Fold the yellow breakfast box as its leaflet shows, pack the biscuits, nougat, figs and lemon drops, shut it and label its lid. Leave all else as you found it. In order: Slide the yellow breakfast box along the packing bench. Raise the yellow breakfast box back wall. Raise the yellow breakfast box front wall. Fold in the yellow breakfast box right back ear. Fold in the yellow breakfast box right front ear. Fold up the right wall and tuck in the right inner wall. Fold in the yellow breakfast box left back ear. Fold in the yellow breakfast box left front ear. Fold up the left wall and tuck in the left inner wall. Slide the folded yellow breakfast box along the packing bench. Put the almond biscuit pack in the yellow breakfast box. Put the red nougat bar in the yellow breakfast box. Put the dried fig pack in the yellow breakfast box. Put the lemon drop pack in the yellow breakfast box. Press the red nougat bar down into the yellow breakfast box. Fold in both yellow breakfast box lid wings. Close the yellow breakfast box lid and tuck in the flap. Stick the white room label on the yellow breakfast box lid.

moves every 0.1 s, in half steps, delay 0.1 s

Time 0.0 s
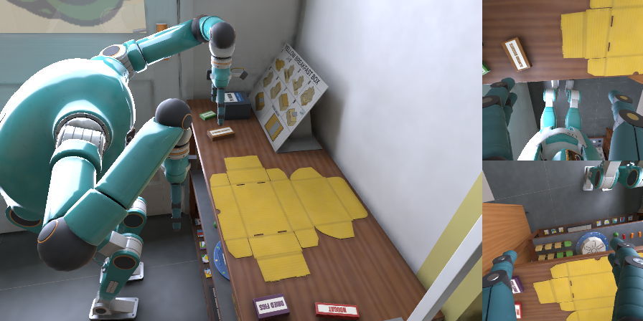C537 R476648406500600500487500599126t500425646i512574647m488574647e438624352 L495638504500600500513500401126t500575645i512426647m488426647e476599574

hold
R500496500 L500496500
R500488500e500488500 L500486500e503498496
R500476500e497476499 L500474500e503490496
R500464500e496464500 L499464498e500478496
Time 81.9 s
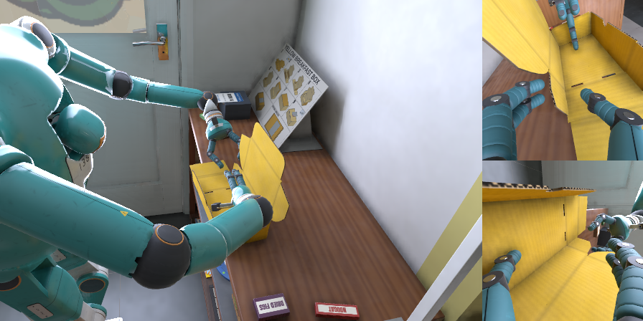C537 R511671437481558579480419555122t500431646i512571647m488570647e481607336 L507672481538544419410539479050t500534646i512467647m488467646e411634523

Rt500477489 L444478527541540467500t500517500i500483500m500483500
Rt500476489 L420466538557558452500t500523500i500476500m500476500
L414466538561562447500t500526500i500477500m500474500
L430472532555564444500t500527499i500477500m500474499
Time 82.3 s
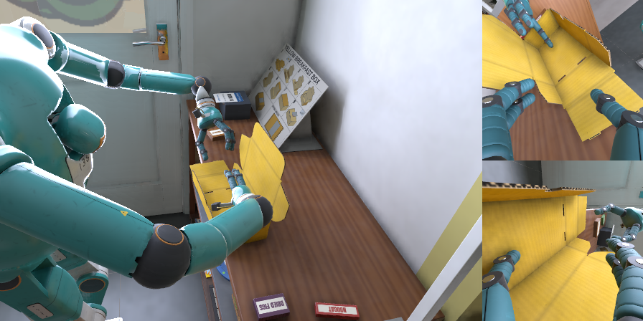C537 R511670437481558580480418554123t500430646i512571647m488570647e481607336 L494666487528560425425562522087t500552646i512449647m488448647e405628531

Rt500476489 L455480522547568437500t500526495i500475495m500472494
L480488514537572435500t500525490i500470488m500472488
L494492507529574433500t500526483i500469483m500472484
Rt500476488 L501494502527574433500t500517487
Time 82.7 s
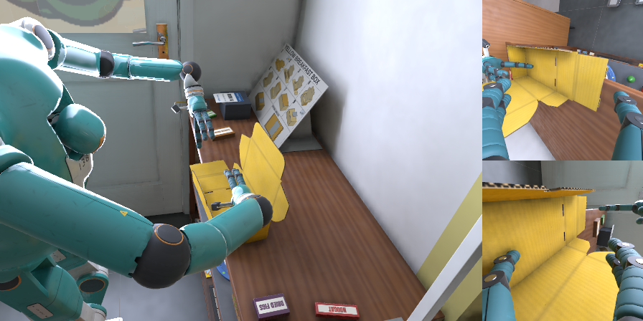C537 R511670437481558580480418554124t500430646i512571647m488570647e481607336 L484662492525571434485570570126t500584640i512417641m488415640e396623538

L505496497527574433500t500511490i500488492
L513506489529576435500t500505495e518502494
L526520478534578438500
Rt500475487 L537530468537578441500
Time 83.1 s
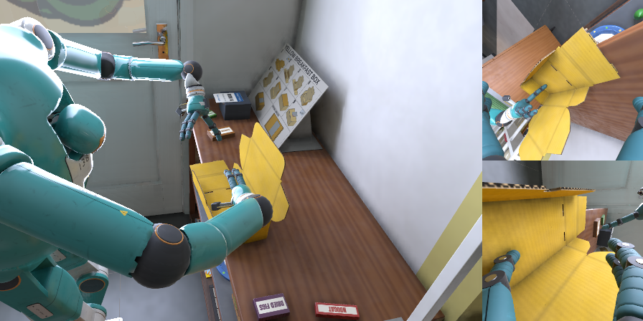C537 R511670437481558580480418555124t500430646i512571647m488570647e481607336 L486662490524573435558542569126t500599628i512401631m488401631e397624537

L542536463537578441500
L534530469530560454500
L518514486514528479500
hold
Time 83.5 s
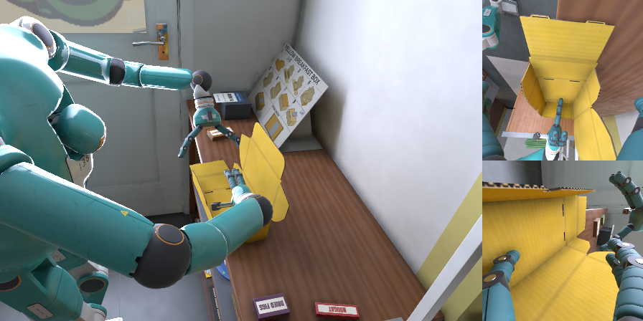C537 R511670437481558580481418554124t500429646i512571647m488570647e481607336 L493668483522579442594500535126t500600627i512401631m488401630e407626532

Rt500474487
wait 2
R500528492t500475486
L506504500
hold
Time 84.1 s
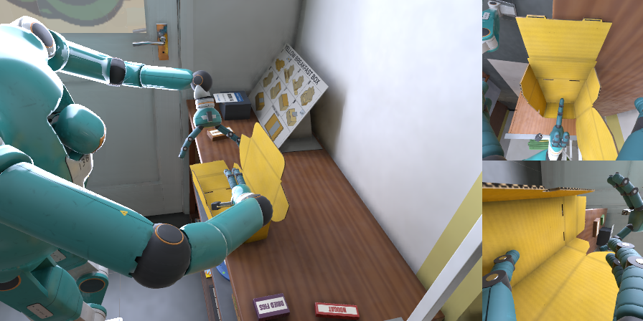C537 R511670437481557580480418554125t500429646i512571647m488570647e481607336 L493668483522578442594500535126t500600627i512401631m488401630e407626531

hold
hold
L489540503502500500500
L477574500
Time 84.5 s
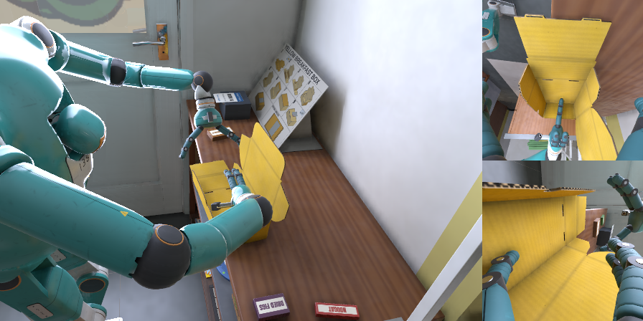C537 R511670437481557580480418554124t500429645i512571647m488570647e481607336 L493669483522578442594500535126t500600627i512401631m488401630e407626531

Rt500475488 L490568475
L515540450
L523522440
Rt500476489 L518510445
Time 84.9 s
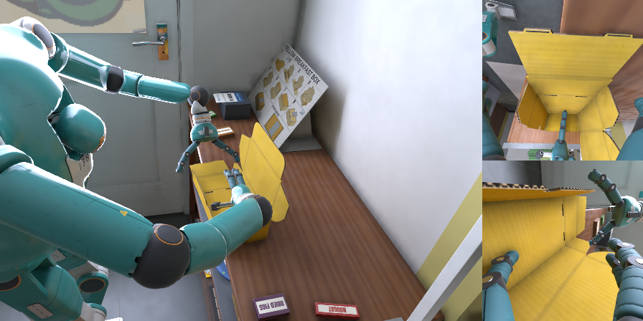C537 R511670437481557580480418554125t500429645i512571647m488570647e481607336 L491681478522579442594500535126t500600627i512401631m488401630e406632527

L490504465
L466502481
L458502479
L466500465t500499501
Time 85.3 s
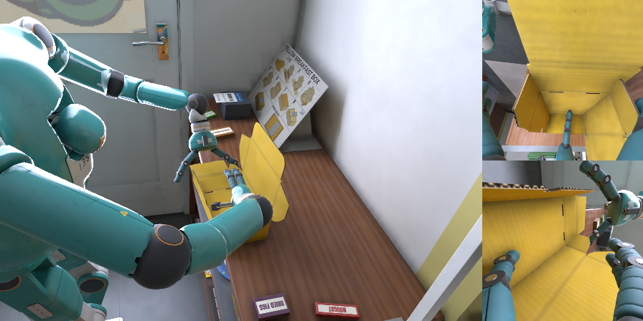C537 R511670437481557580480418554124t500429646i512571647m488570647e481607336 L489682470522579443594499535126t500601627i512401631m488401630e406634526

Rt500476487 L479502453
L495502447
L511500449
L524498454
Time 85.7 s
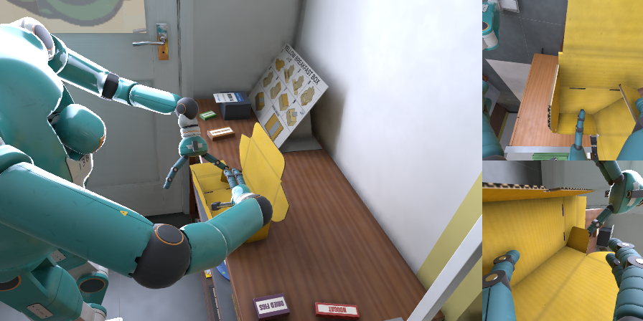C537 R511670437481558580480418554124t500429646i512571647m488570647e481607336 L484682460522579443594499535126t500601627i512401631m488401630e403637525

L532500463t500499501
Rt500476488 L534500469
L523500483
L504502501
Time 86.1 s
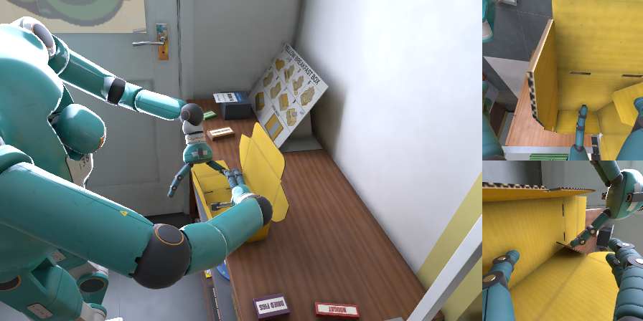C537 R511670437481557580480418554124t500429646i512571647m488570647e481607336 L489682452522579443594500535126t500599628i512401631m488401630e410638519

L474504531
L452506558
Rt500476488 L473506574500496502500t500501499
L513504580500490502500
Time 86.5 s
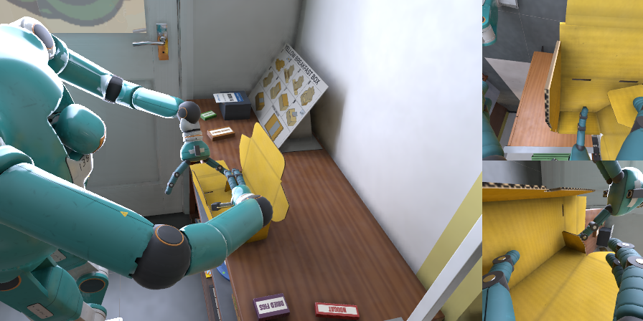C537 R511670437481557580480418554124t500429646i512571647m488570647e481607336 L484682458522579443594499535126t500599628i512401631m488401630e405637524

Rt500477488 L550504572500486500500
L569502563500482500500
L573500555500476500500
L567498552500470500500
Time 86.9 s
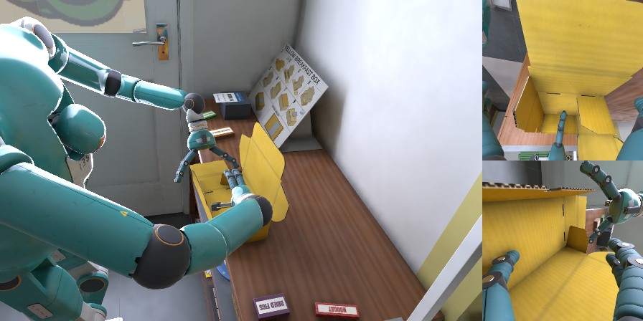C537 R511670437481557580480418554124t500430645i512571647m488570647e481607336 L493682473527579445590500544126t500600627i512401631m488401630e405634526

L549498545500462500500
L534500535502454500500
Rt500477489 L530502514502452500500
L531502491500458500500
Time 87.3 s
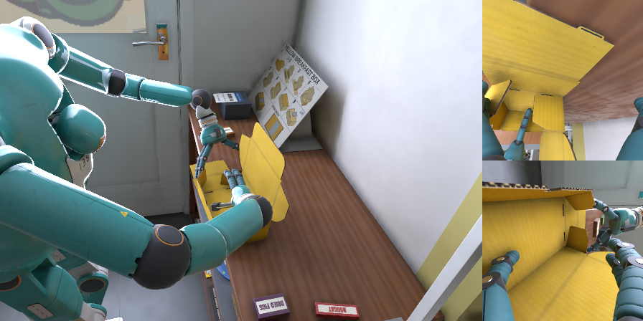C537 R511670437481557580480418554124t500429645i512571647m488570647e481607336 L504682483541579455574500567126t500600627i512401631m488400630e407633526

Rt500477490 L522502468500472500500
L513502456500486500500
Rt500477490 L503504453
L498504458
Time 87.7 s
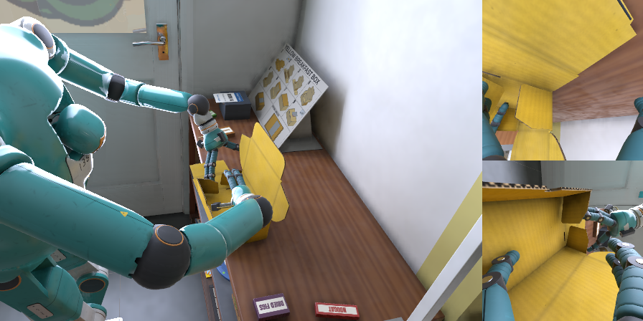C537 R511670437481557580480418554124t500430645i512571647m488570647e481607335 L509681478550579465557500582126t500600627i512401631m488400630e408636522

L498502477
L500502500
L502504540500504502500
L501504577500506502500
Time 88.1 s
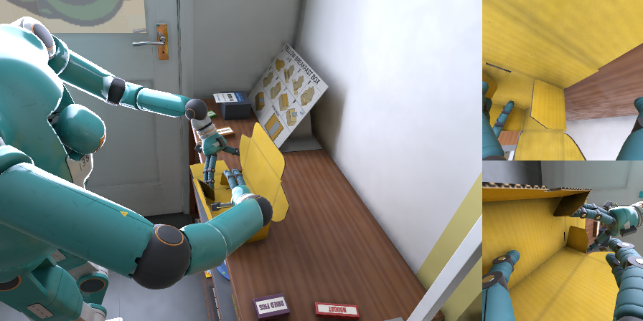C537 R511670437481557580480418554124t500430645i512571647m488570647e481607336 L508681473551579465557500582126t500600627i512401631m488401631e409638520

L491486586500508500500
L477466577500512500500
L471440559500512500500
L473430541500512500500
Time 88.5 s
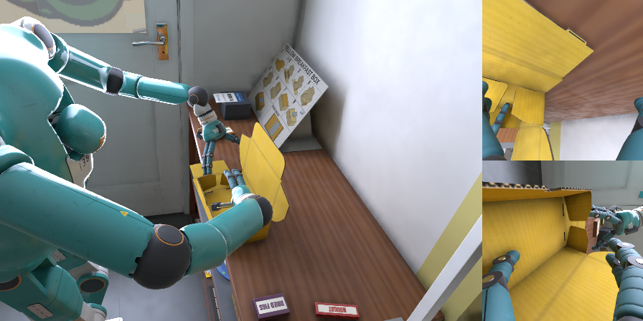C537 R511670437481557580480418554124t500430645i512571647m488570647e481607335 L505678490548579462562500578126t500600627i512401631m488401630e404631529

L484456521
L496488507
Rt500477490 L502502500
hold
